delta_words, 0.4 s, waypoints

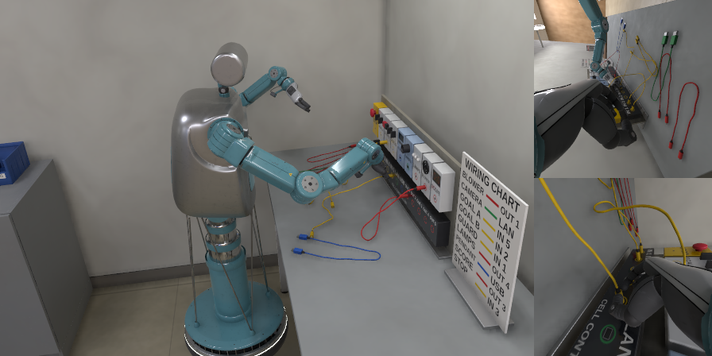R 392 845 1674, 62 79 6, -10 1 99, 5, tips 22 32 107, 20 60 108, 7 45 63. L 131 694 2081, 67 74 6, -9 0 100, 12, tips 17 -28 106, 17 -66 108, 6 -44 74. Base. Camera 921, -4 44 90, 100 9 0

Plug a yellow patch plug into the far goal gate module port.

R left 75 up 71 near 9 cw 3 tipright 4 open 7t496496499i498506500m500498510 L left 1 open 1t500500500i500500500m500500500 B500500500
